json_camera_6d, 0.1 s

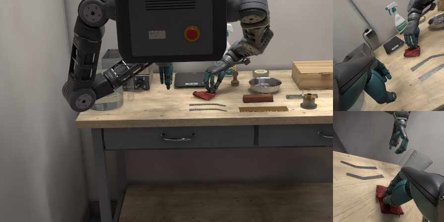R 205 -95 2131, -23 95 20, -83 -9 -55, 0, tips 14 38 125, 21 50 126, 4 49 126, -12 46 122. L 9 -111 1931, 5 91 41, -4 41 -91, 36, tips 15 -21 124, 21 -72 125, 4 -73 125, -13 -72 121. Base. Camera 1622, -4 -93 -36
{"right": {"position": [0.205, -0.095, 2.131], "rotation": [0.510, 0.288, -0.811, -0.829, -0.086, -0.552], "gripper": 0.000, "thumb": [0.014, 0.038, 0.125], "index": [0.021, 0.050, 0.126], "middle": [0.004, 0.049, 0.126], "ring": [-0.012, 0.046, 0.122]}, "left": {"position": [0.009, -0.111, 1.931], "rotation": [0.998, -0.030, -0.059, -0.041, 0.414, -0.909], "gripper": 0.036, "thumb": [0.015, -0.021, 0.124], "index": [0.021, -0.072, 0.125], "middle": [0.004, -0.073, 0.125], "ring": [-0.013, -0.072, 0.121]}, "base": [0.000, 0.000, 0.000]}

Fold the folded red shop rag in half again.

{"right": {"position": [0.203, -0.099, 2.132], "rotation": [0.604, 0.258, -0.754, -0.780, -0.006, -0.626], "gripper": 0.000, "thumb": [0.016, 0.056, 0.119], "index": [0.020, 0.039, 0.122], "middle": [0.005, 0.042, 0.123], "ring": [-0.012, 0.046, 0.122]}, "left": {"position": [0.008, -0.112, 1.931], "rotation": [0.998, -0.030, -0.059, -0.041, 0.415, -0.909], "gripper": 0.036, "thumb": [0.015, -0.021, 0.124], "index": [0.021, -0.072, 0.125], "middle": [0.004, -0.073, 0.125], "ring": [-0.013, -0.072, 0.122]}, "base": [0.000, 0.000, 0.000]}
